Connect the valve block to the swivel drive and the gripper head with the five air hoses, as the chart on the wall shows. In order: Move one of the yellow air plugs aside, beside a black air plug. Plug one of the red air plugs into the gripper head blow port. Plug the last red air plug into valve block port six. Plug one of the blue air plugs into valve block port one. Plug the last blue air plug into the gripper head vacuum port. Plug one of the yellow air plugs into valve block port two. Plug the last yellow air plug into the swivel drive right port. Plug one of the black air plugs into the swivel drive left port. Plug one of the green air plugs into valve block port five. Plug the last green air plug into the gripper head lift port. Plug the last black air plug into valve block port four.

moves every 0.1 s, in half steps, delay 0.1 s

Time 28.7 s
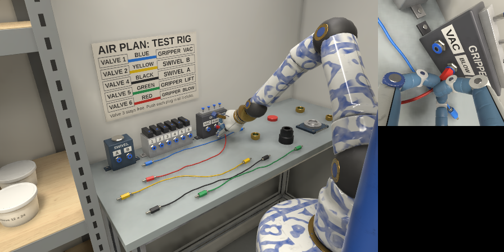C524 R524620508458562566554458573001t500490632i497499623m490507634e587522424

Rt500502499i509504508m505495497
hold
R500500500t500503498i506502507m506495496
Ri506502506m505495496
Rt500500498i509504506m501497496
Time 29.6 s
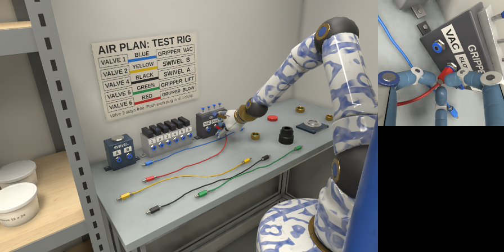C524 R524620508458561567554458573021t500480633i515509632m484509633e587522424

Ri504502500
hold
hold
R502498499
R502494496
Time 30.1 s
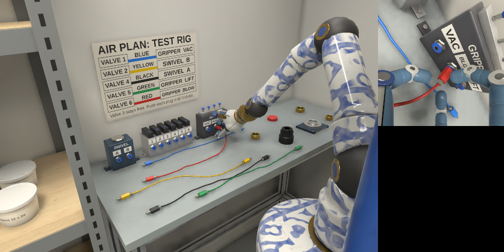C524 R524620508458561567554458573032t500476633i521512632m479512632e587522424

R505488490496500498500
R508480488489500493500
R513468481481500487500
R511460473472500482500
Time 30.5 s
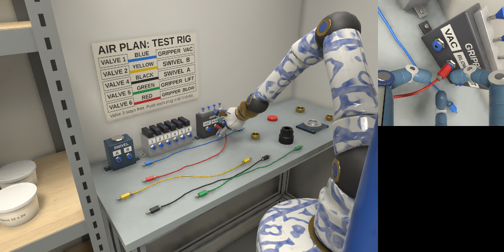C524 R526617506459566563553460575032t500476633i521512632m479512632e586519421

R493462451472494482500
R467470433477482485500
R444486424485466489500
R428498425492452494500
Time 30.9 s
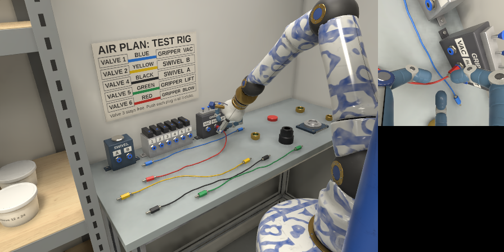C524 R522611495463580548541468585032t500476633i521512632m479512632e577509411

R424502428496446498500
R426502434497444500500
R431502440498442501500
R432500442498442501500e535536538
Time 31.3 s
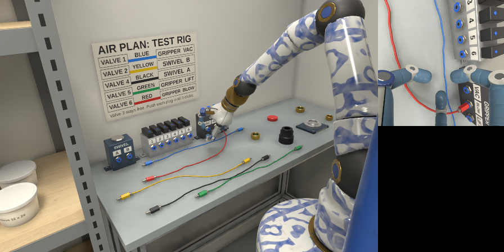C524 R507611479450582529505469595032t500476633i521512632m479512632e581510412

R437500444497442503500e526538540
R437502444497442503500e512540542
R432502442498442501500e498542541
R431502440498444501500e487542540
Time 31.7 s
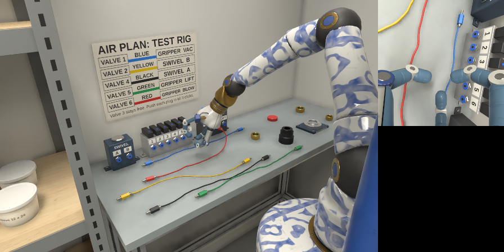C524 R493612466443582506467470590032t500476633i521512632m479512632e585517419

R427502436498444501500
R422504430498444501500
R417510426498454501500
R415518428498466501500
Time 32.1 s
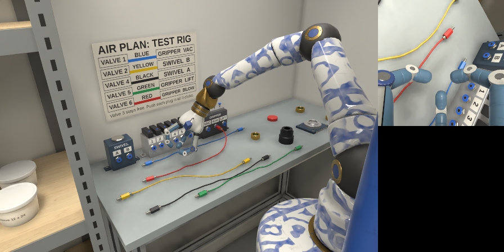C524 R477612451445582482434471569032t500476633i521512632m479512632e579525427

R428528443498480501500
R446534462
R473524484
R492508494
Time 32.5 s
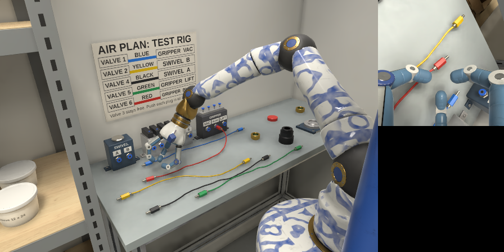C524 R464618440448581474426471561032t500476633i521512632m479512632e567531430

hold
hold
R486516493502500499500
R471532485502498499500
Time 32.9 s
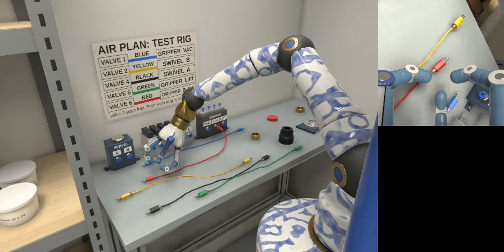C524 R463619440447581475426471561032t500476633i521512632m479512632e566532430

R469540482
R476538487
R485532492
R490524495
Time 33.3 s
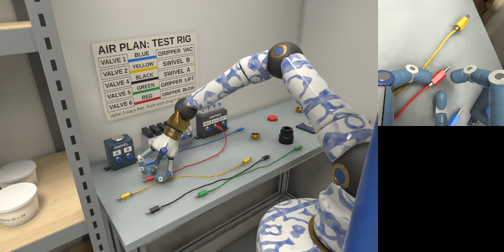C524 R458627436448582475425471560032t500476633i521512632m479512632e559536431

R497514497
R499506498
hold
Rm500499501
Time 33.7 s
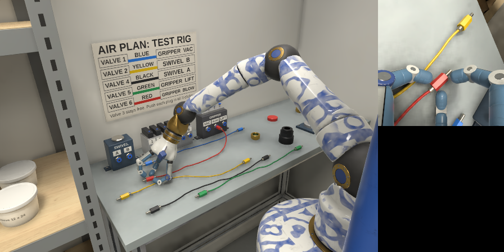C524 R457629436448582475425471560031t500477632i521512632m480512632e558538432

Rt500503501i498499500m502498501
Rt500505501i493496500m506496500
Ri491495500m504497500
Rt500503500i496498500m504497500
Rt500503500i496498500m504497500
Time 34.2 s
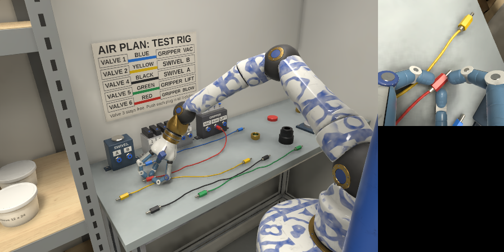C524 R457629436448582475425471560021t500482632i516509633m484510633e558538432

hold
Rt500503501
Rt500502499i495497497m505497497
R500502500t500502499
